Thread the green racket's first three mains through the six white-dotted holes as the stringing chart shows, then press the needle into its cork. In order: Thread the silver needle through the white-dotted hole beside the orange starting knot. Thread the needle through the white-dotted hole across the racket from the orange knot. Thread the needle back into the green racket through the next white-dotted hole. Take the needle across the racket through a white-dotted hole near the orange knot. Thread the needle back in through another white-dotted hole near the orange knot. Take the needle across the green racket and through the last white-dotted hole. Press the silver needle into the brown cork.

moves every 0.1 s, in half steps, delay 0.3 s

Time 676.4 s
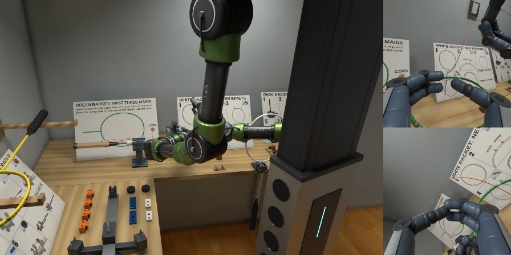C524 R506614564460515590548587507000t500496628i512504630m488505630e618601495 L491639560517500599599500483011t500515629i512486631m488486631e514601448

hold
hold
hold
hold
hold
hold
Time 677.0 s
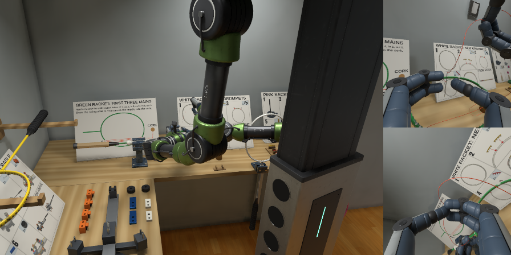C524 R506614564460515590548587507000t500496628i512504630m488505630e618601495 L491639560517500599599500483011t500515629i512486631m488486631e514601448

hold
hold
hold
hold
hold
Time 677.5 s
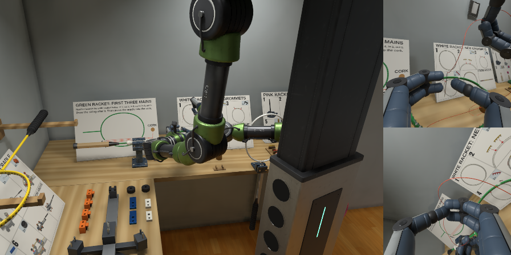C524 R506614564460515590548587507000t500496628i512504630m488505630e618601495 L491639560517500599599500483011t500515629i512486631m488486631e514601448

hold
hold
hold
hold
hold
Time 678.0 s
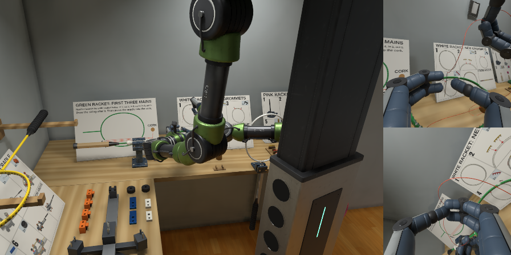C524 R506614564460515590548587507000t500496628i512504630m488505630e618601495 L491639560517500599599500483011t500515629i512486631m488486631e514601448

L502500499
hold
hold
L502498499
hold
